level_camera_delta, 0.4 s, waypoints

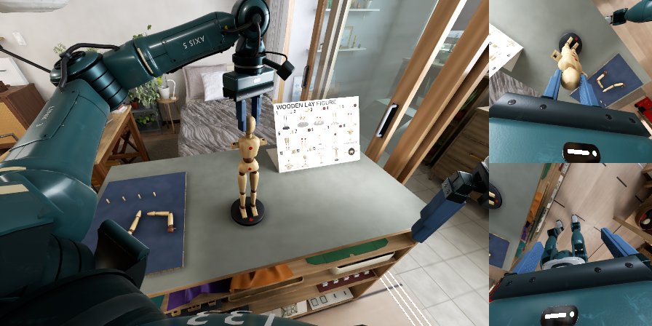R 268 208 99, 0 100 0, 86 0 -52, 110. L 11 217 434, 0 100 0, -76 0 -65, 33. Base. Head 31 38. Camera 571, 0 62 78, 100 0 0

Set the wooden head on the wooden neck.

R500500501 L500503502500599500467 B500500500
